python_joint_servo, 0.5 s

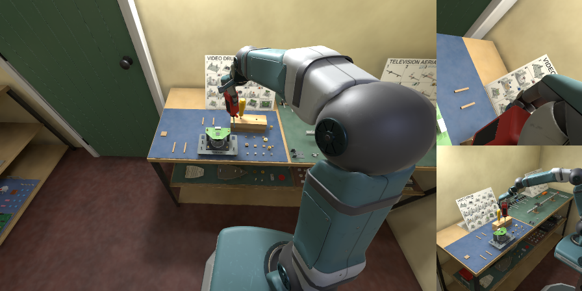R joints -24 14 97 31 -12, 582 240 283, 6 -11 -99, 84 55 -1, 36, tips 7 18 124, 21 67 125, 4 71 126. Torso joints 571. Base. Head 10 53. Camera 13 186 729, 59 11 -80, 18 -98 0
arm.servo_j([-0.417, 0.247, 1.701, 0.547, -0.205])
arm.gripper.move(0.036)
arm.move_thumb(0.007, 0.018, 0.124)
arm.move_index(0.021, 0.067, 0.125)
arm.move_middle(0.004, 0.071, 0.126)
torso.move(0.571)
base.move(0.000, 0.000, 0.000)
head.move(0.177, 0.923)

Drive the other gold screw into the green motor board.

arm.servo_j([-0.420, 0.246, 1.696, 0.553, -0.259])
arm.gripper.move(0.021)
arm.move_thumb(0.007, 0.046, 0.117)
arm.move_index(0.020, 0.051, 0.120)
arm.move_middle(0.005, 0.060, 0.122)
head.move(0.174, 0.923)
